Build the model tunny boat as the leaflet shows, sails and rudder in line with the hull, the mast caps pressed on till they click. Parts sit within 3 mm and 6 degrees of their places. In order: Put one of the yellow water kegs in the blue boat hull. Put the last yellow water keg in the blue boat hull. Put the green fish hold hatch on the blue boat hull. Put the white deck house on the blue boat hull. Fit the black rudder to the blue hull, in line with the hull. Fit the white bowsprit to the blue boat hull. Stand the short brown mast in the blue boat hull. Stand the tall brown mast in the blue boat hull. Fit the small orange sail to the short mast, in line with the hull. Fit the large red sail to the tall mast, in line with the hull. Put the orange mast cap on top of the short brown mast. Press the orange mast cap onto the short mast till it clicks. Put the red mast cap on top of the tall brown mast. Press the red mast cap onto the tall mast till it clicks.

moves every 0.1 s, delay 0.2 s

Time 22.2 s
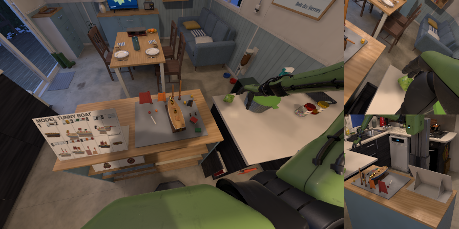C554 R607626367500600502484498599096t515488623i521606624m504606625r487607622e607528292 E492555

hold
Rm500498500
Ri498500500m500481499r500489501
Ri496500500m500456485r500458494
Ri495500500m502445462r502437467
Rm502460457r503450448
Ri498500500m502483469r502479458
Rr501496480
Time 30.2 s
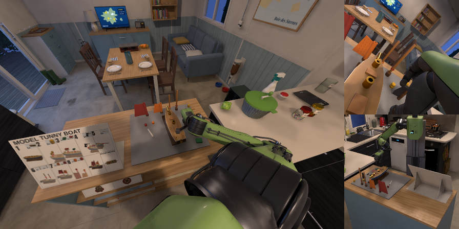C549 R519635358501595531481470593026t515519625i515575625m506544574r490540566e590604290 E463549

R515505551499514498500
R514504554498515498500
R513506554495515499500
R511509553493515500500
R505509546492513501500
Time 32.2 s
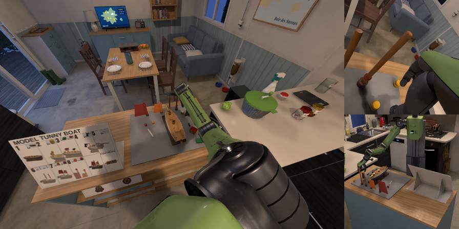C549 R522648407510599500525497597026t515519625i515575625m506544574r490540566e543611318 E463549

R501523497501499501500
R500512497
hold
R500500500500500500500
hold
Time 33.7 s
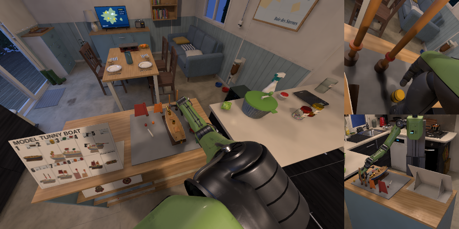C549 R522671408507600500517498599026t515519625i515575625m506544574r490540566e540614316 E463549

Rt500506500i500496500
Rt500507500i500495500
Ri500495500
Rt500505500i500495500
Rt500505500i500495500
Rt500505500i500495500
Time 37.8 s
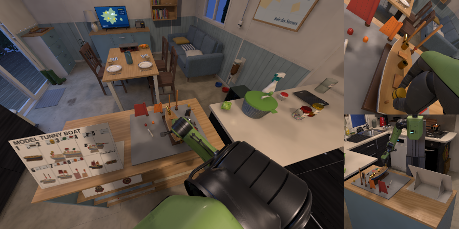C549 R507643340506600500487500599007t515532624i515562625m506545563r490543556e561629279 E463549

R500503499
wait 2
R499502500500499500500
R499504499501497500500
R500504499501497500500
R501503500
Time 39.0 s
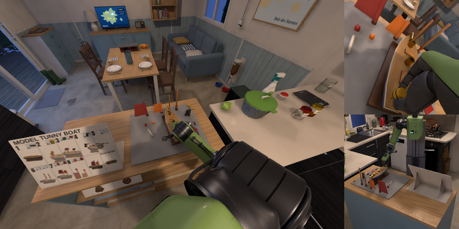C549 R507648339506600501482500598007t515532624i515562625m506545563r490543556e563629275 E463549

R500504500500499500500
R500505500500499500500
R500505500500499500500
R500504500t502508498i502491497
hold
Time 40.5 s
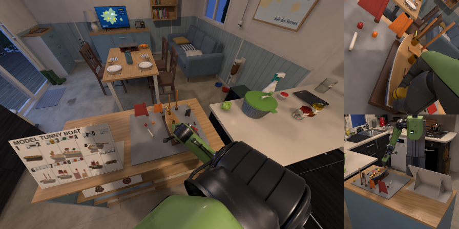C549 R507652339506600501480500598010t514530624i516564625m506545563r490543556e564629273 E463549

Rm500500506r500498507
Rm500500506r500498506
Rm500500505r500499505
R499495499m500499504
R498485499500501500500i499500500m500499503
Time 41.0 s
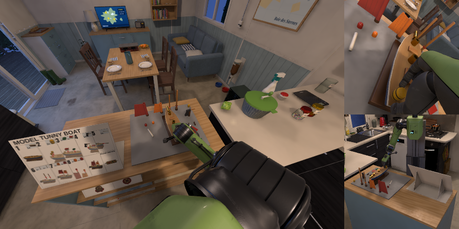C549 R507652339506600501480500598020t515523624i516571625m506545569r490540563e564629273 E463549

R497479499500502500500r500500501
R498479500500503500500
R499485500
R500492500
hold
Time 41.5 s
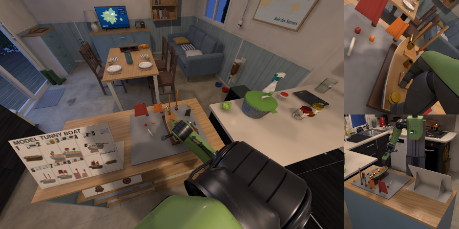C549 R506645339506600501483500598020t515522624i515571625m506543574r490540566e561629276 E463549

R500500500500500500500
R500500500
R500500506501502500500t500496500i500504500
R501500516501505501500
R502501530502509502500
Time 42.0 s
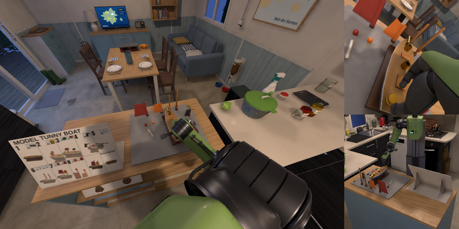C549 R506643339506600501483500599020t515522624i515571625m506543574r490540566e561629277 E463549

R503501543503513503500
R505501551504516505500
R507501553505517506500
R510503552504517506500
R513504551504517506500
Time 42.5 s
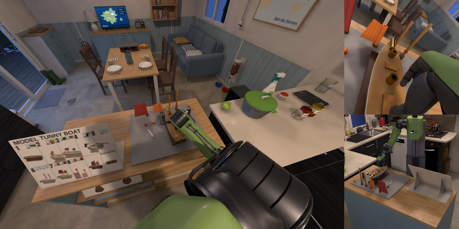C549 R507643358502600505505495600026t515519624i515575625m506544574r490540566e559627288 E463549

R515506551504517507500
R518509552505517508500
R520511552505517508500
R522512551505516509500
R523513548506516509500
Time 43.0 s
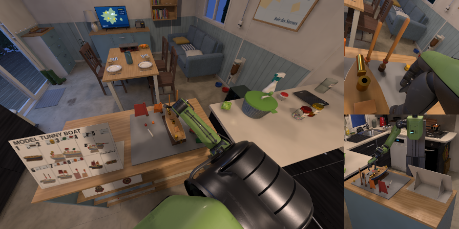C549 R514647385492599513535491593026t515518624i515575625m506544574r490540566e556621301 E463549

R526516545506516510500
R529518541506515510500
R532519537507515511500
R533520533507514511500
R534521528507513511500
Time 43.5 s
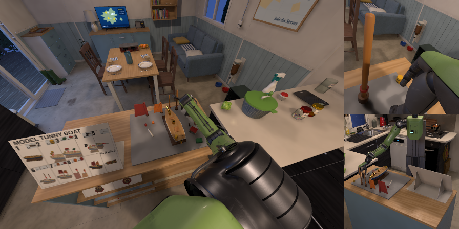C549 R526656409481595525561492579026t515518624i515575625m506544574r490540566e553616310 E463549

R530519521506511509500
R524513513504509507500
R516507507503506504500
hold
hold
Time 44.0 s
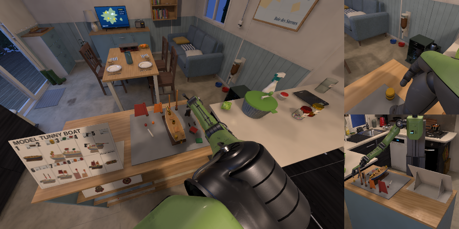C549 R539665421472588538576496565026t515518624i515575625m506544574r490540566e551611316 E463549

hold
hold
R500503504500499500500
R499506508500498500500
R498508510500498500500
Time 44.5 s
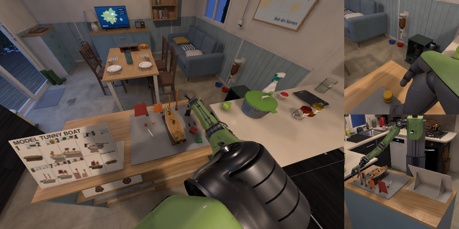C549 R540665421472588539577496564026t515518624i515575625m506544574r490540566e551611316 E463549

R497508510500497500500
R497508508500497500500
R497507506500498500500
R498507505500498500500
R498507504500498500500
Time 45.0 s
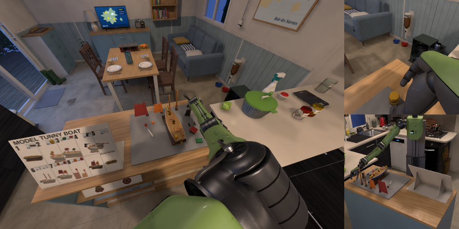C549 R539669426470588538574497567026t515518624i515575625m506544574r490540566e545608321 E463549

R498506502500498500500
R498505501
R499503500
R499501499500500500500
hold
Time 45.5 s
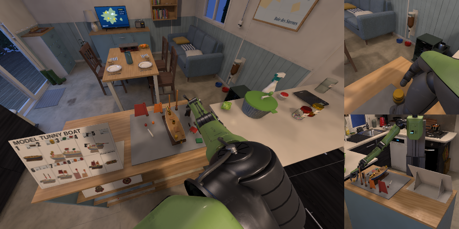C549 R538672427468587536572497570026t515518624i515575625m506544574r490540566e540604326 E463549

Rt500506500i500495500
hold
Rt500506500i500494500
Rt500505500i500494500
Rt500504500i500494500
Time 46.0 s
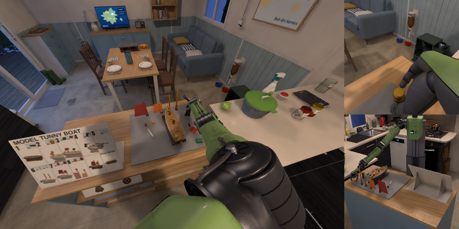C549 R538673427468588536572497570019t515523624i515571626m506544574r490540566e540604326 E463549

Rt500504500i500494500
Rt500504500i501494500
Rt500505500i501494500
Rt500505500i501494500
Rt500503499i500496499
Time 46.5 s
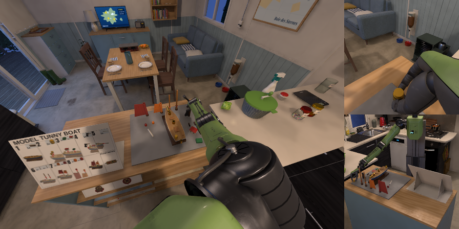C549 R538673427468588536572497570009t515529625i516562626m506544574r490540566e540604326 E463549

R500500500t501507498i501492497m500500498r500500498
Rt500509497i501491496m500500497r500500497
Rt500511497i501490497m500500497r500500497
Rm500500497r500500497
Rt501510498m500500497r500500497
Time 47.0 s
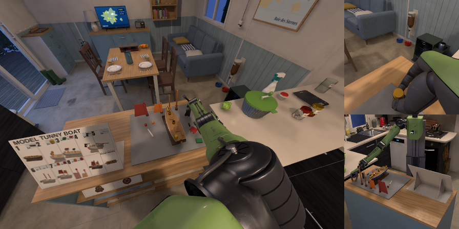C549 R538673427468588536572497570007t515530625i516560625m507544572r490540564e540604326 E463549

Rm500500497r500500497
hold
R500498500m500500497r500501497
R500494500500501500500
R500489499501501499500
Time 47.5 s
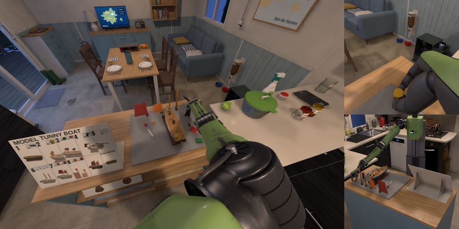C549 R538672427468588536572497570007t515530625i515560626m507544568r490540560e540604326 E463549

R497486497m500500497r500501498
R492485493503498498500
R487483488505494498500
R482482481505492498500m500501499r500501499
R479481475505492498500
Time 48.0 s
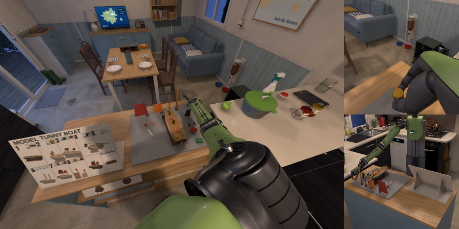C549 R536666425469587538571494571007t515530625i515560626m507544564r490542556e545608321 E463549

R477482468504491499500
R477484461503491499500
R480486455502492499500
R485487453501494500500
R489489450500495501500
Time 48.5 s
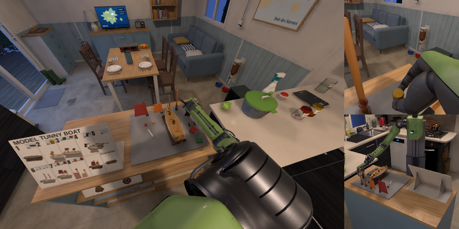C549 R526657410467585540559486579008t515530625i515560626m507545563r490543555e559616307 E463549

R493489447499496500500
R495490444497498500500
R497490444497498500500
R497491445497498501500
R496491446496497501500
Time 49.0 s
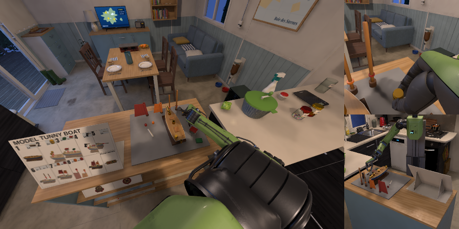C549 R522650383464586537554487583008t515530625i515560626m507545563r490543555e576615294 E463549

R496491446496497501500
R496489447496497502500
R496490452496496502500
R496494460496496501500
R496500470496495501500t502510497
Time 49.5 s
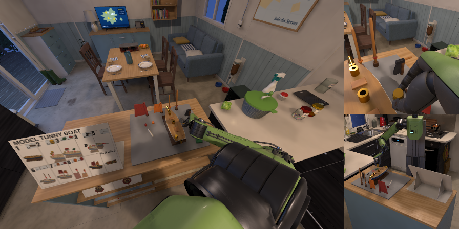C549 R521644355460587530550493586008t515530625i515560626m507545563r490543555e591605286 E463549

R496504480497494501500
R498508488498494501500
R500510493499494500500
R501508496499495500500
R500504498
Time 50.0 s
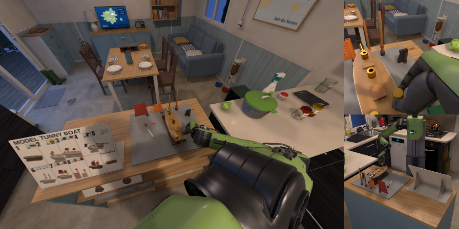C549 R519644344457587522542498591008t516530625i515560626m507545563r490543555e597599282 E463549

hold
hold
R500500500
R500501500500498500500
R499504499500495501500
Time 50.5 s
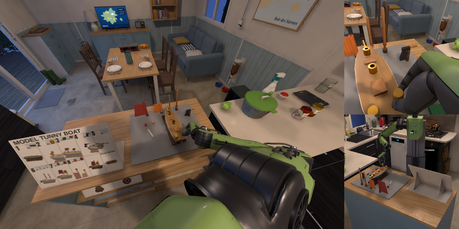C549 R519646343456588520539498592008t516530625i515560626m507545563r490543555e598598282 E463549

R499505499500493501500
R499505499500495501500
R499504500500497500500
R499505500500498500500
R500505500500498500500
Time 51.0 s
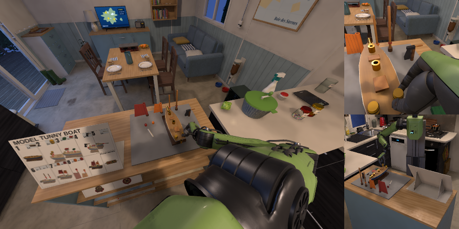C549 R519648342454587517531499595008t516530625i515560626m507545563r490543555e600594283 E463549

R500505500500498500500
R500504500500498500500t499506498i501494498
R499504500i500498500r500500501
R500504499500499500500t498498502i499502502m499499511r500497511
R500498500500500500500t499498502
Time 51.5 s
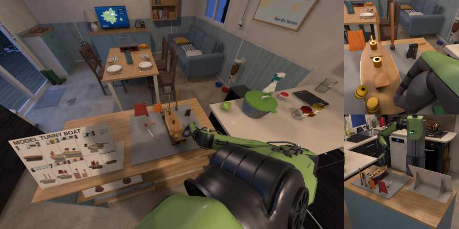C549 R519650342453587515528499596000t516539622i517552623m507545563r490543555e600595282 E463549

Rt499500502i499505501
Rt500503501m500500503
Rt500505500
Rt500506500
Rt501504498i501496499m500500499r500500499
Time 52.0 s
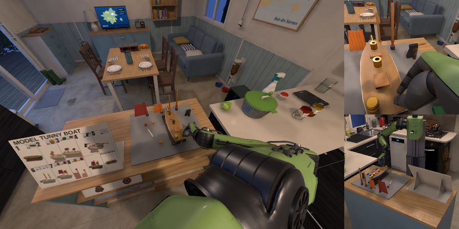C549 R519650343453587515528499596000t515538625i516556625m506544574r490540566e600595282 E463549

Rt501507497i501492498m500500497r500500497
R498496504501501499500t501503498i501495499m500500498
R495489510504501496500t500492500i500506500r500500499
R493477516507501492500t500480501i499517501m500500502r500500502
R492464521509501489500t499478501i498520501
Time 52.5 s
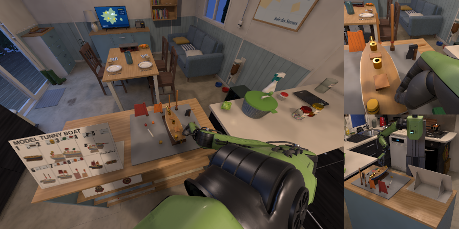C549 R519649344454587516529497596000t515542623i517554625m506544572r490540564e600595282 E463549

R491456524510502486500
R491453524509502485500t500492500
R491452521507501485500
R493452517505500486500
R495457513503500488500
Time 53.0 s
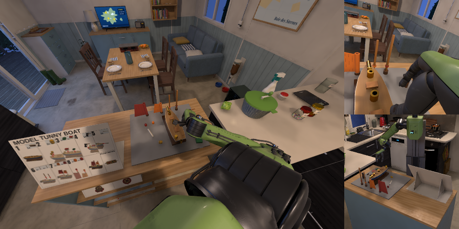C549 R515630355475592530528477593025t515519624i515574626m506544574r490540566e589606289 E463549

R497467509502500491500
R499479505501500495500
hold
R501498500500500499500
hold
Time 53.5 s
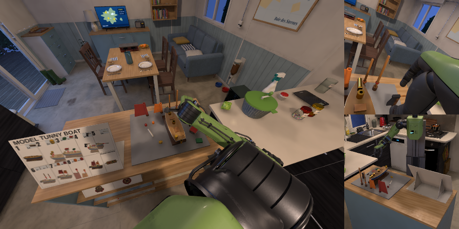C549 R513613360490593534523469592026t515518624i515575626m506544574r490540566e573613299 E463549

hold
R499500500
R499498500
R500491500e501491500
R500482499e502481499
R500475499e501475500
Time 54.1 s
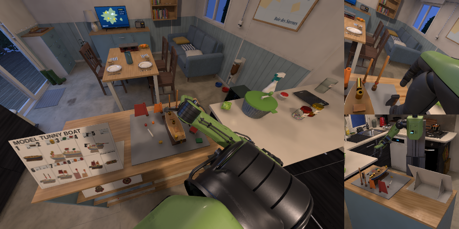C549 R513613360490593534523469592026t515518624i515575626m506544574r490540566e573613300 E463549

R500473499e500476501
R500474500e499476502
R500477501e501476500
R500485501e503480498
R500493500
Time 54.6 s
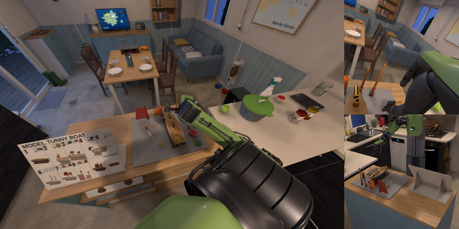C549 R513612360490593534523468592026t515518624i515575626m506544574r490540566e572613301 E463549

hold
hold
hold
hold
hold
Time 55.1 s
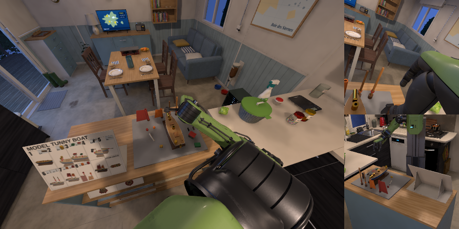C549 R513613360490593534523469592026t515518624i515575626m506544574r490540566e573613300 E463549

B500500505
B500500513
B500500524
B500500533
B500500541
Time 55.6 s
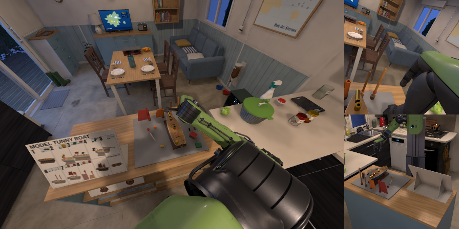C549 R513613360490593534523469592026t515518624i515575626m506544574r490540566e573613300 E463549

R498500500 B500500549
B500500557
B500500563
B500500569
R499500500500499500500 B500500575
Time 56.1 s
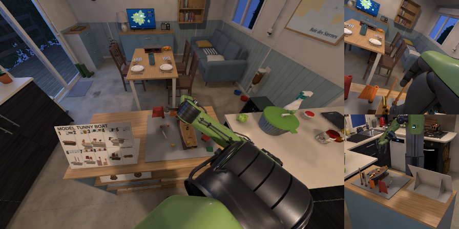C549 R513613360490593534523469592026t515518624i515575626m506544574r490540566e574614299 E463549

B500500580
B500500582
B500500584
B501500586
B501500587
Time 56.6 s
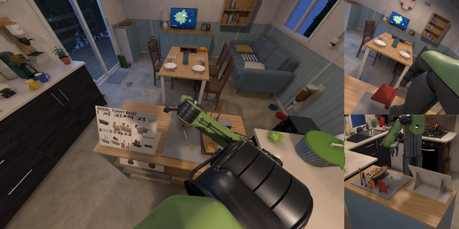C549 R513613360490593534522469592026t515518624i515575626m506544574r490540566e575613298 E463549

B500500586
B500500584
R500499499 B500500581
B500500578
B500500573
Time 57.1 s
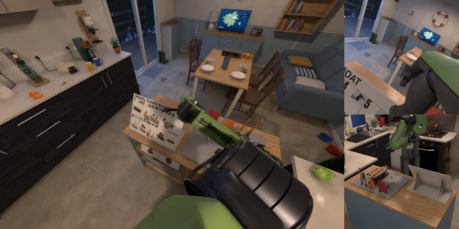C549 R513613360490593534522469592026t515518624i515575626m506544574r490540566e575613298 E463549

B500500567
B500500561
B500500554
B500500546
R501500499500500500500 B500500537
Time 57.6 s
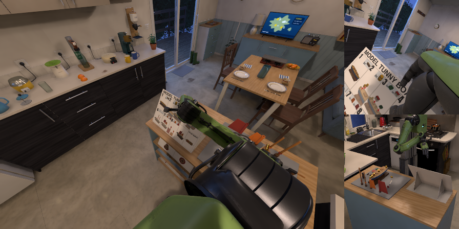C549 R513613360490593534522469592026t515518624i515575626m506544574r490540566e574614298 E463549

B501500528
B501500519
B500500510
R501500500 B503500503
B513500500
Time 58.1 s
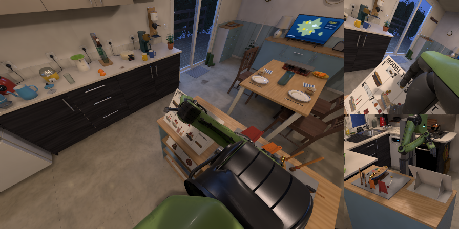C549 R513613360490593534522469592026t515518624i515575626m506544574r490540566e573613300 E463549

B527500499
R497501503500500500500 B540500500
B550500501
B559500501
B564500501
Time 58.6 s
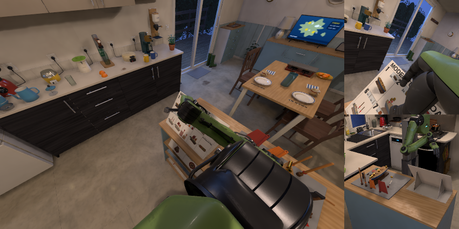C549 R513612360490593535522468592026t515518624i515575626m506544574r490540566e574613299 E463549

R500500500 B566500500
B565500500
B562500500
B556500500
B546500500
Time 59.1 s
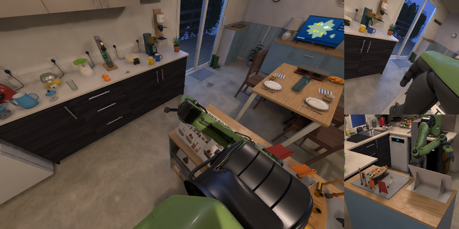C549 R513613360490593535522468592026t515518624i515575626m506544574r490540566e575613297 E463549

B534500500
B521500500
B508500499
B501500494
B499500487
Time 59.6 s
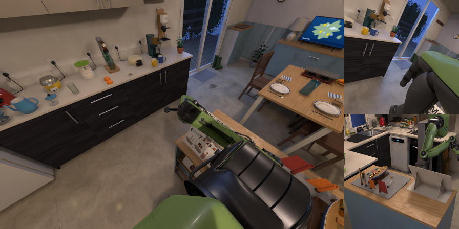C549 R514613360490593534522468592026t515518624i515575626m506544574r490540566e574613299 E463549

B500500478
R500501501 B499500470
B500500462
B500500455
B500500448
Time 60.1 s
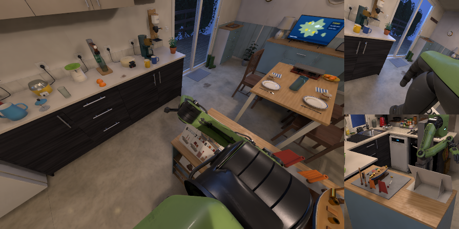C549 R514613360490593535522468592026t515518624i515575626m506544574r490540566e573613300 E463549

R501499499500501500500 B500500442
B500500437
B500500431
B500500426
B500500422
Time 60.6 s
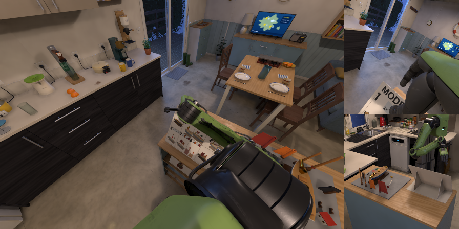C549 R514613360490593534523468592026t515518624i515575626m506544574r490540566e571613302 E463549

R501500499 B500500419
B500500416
B500500413
B500500412
B500500412
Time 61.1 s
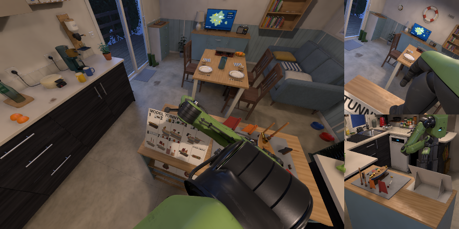C549 R514613360490593534523468592026t515518624i515575626m506544574r490540566e571613302 E463549

B500500413
B500500414
B500500415
B500500418
B500500421
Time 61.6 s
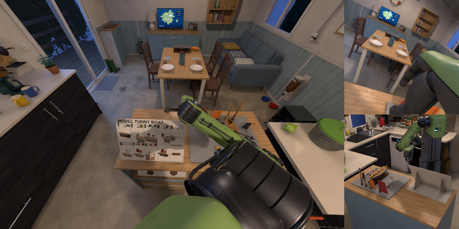C549 R514613360490593535523468592026t515518624i515575626m506544574r490540566e571613302 E463549

B500500426
B500500431
B500500437
B500500442
R499500500 B500500449
